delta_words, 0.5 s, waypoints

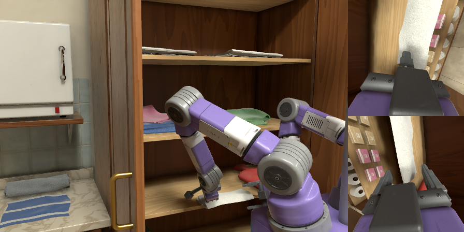R 316 502 1198, -63 38 67, -16 -91 38, 82. L 139 492 1172, 6 66 75, 27 71 -65, 0. Camera 1299, 0 13 99, 100 0 0

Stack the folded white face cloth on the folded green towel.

R left 10 up 2 away 24 tipaway 2 tipleft 1 close 27 L down 2 tipaway 0
